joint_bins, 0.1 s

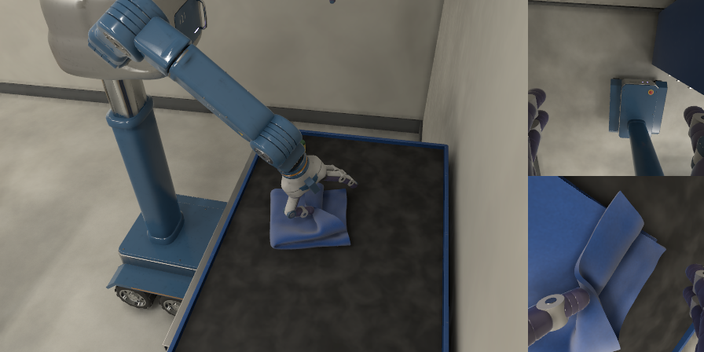R joints 134 40 77 -2 -42 -76, 627 -426 42, 30 30 -91, 64 64 42, 88, tips 0 -31 129, 12 74 147, -12 74 147. L joints 159 0 90 0 -69 90, 547 225 246, 0 0 -100, 0 -100 0, 126, tips 0 75 145, 12 -74 147, -12 -74 147. Torso joints 779. Camera 756 -1120 766, -25 70 -67, 96 27 -8

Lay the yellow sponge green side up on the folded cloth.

128 125 129 130 129 128 177 128 128 128 128 128 128 128 128 128 128 128 128 128 128 128 255 128 128 128 128 128 128 128 128 128 128
